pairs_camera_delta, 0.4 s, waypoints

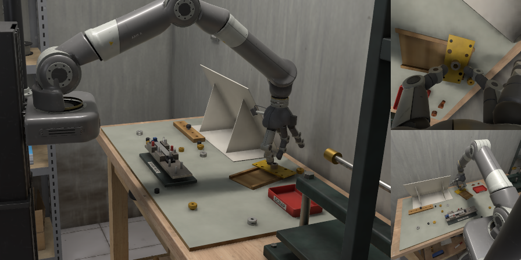R 267 85 1756, -3 95 32, 63 -24 74, 35, tips 0 -30 175, 30 125 157, 0 28 178, -30 125 157. Base. Camera 707, 3 -95 -32

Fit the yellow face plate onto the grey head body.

position x=+0 y=+20 z=+6 grip=+1 thumb thumb_x=+0 thumb_y=+0 thumb_z=+0 index index_x=+0 index_y=+0 index_z=+0 middle middle_x=+0 middle_y=+0 middle_z=+0 ring ring_x=+0 ring_y=+0 ring_z=+0
